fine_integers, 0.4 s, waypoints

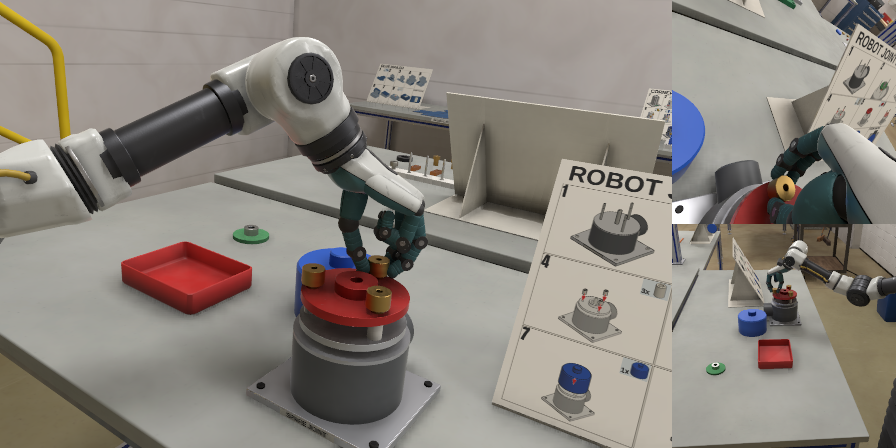R 563 -618 148, 0 -1 -100, 79 -61 0, 16, tips 14 34 123, 24 64 125, 6 65 125, -10 43 56, -22 42 51. Base. Camera 79 -900 387, 77 54 -33, 60 -80 8
56255,-61753,14794,28124,13886,-38,1590,1426,3365,12310,2407,6407,12486,594,6503,12512,-1032,4338,5573,-2182,4196,5075,0,0,0

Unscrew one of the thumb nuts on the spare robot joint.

56145,-61816,14769,28100,13967,-56,1765,1426,3151,12316,2412,6627,12495,597,6721,12522,-1046,4367,5533,-2139,4193,5079,-4,0,0
